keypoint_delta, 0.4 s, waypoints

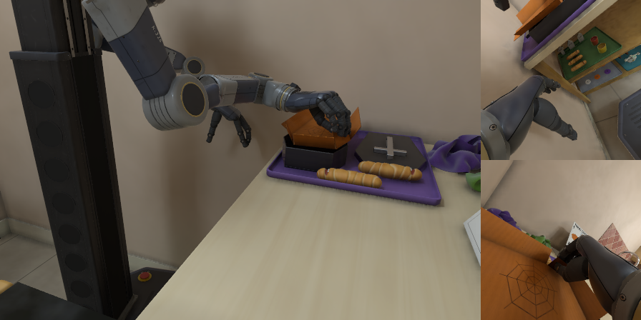R 232 225 729, 54 73 -43, 57 -69 -45, 0, tips 16 44 122, 21 55 125, 4 54 125, -12 56 120, -27 58 109. L -35 340 989, 0 100 0, -96 0 27, 96, tips 15 12 123, 21 -106 124, 4 -106 125, -13 -107 122, -28 -104 102. Base. Camera 1102, 1 38 93, 100 -2 0

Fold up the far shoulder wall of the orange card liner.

R512483478470525526474531523t501512495i499487495m500494498r500499500l500500500 L500500500500500500500500500 B500500500
